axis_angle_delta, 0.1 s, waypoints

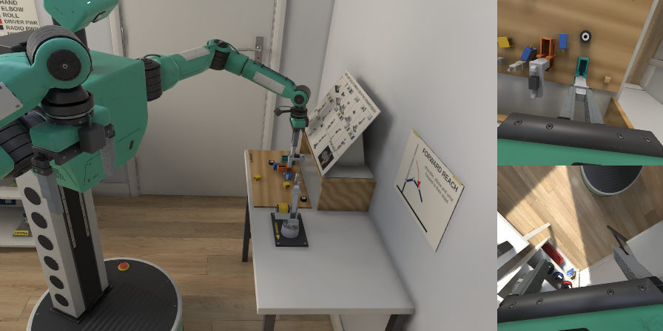R 399 -359 525, 1 -1 -100, 0 100 -1, 110. L 480 702 119, 0 0 -100, -44 90 0, 15. Base. Camera 822 -742 903, -30 79 -53, 92 39 6

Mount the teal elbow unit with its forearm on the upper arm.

right position: 0.0 -0.1 0.0; rotation: 0.45 0.89 -0.11 0.8
left position: 0.0 0.0 0.4; rotation: 0.91 -0.37 0.19 0.6; gripper: 0.0
base: 0.0 0.0 0.0
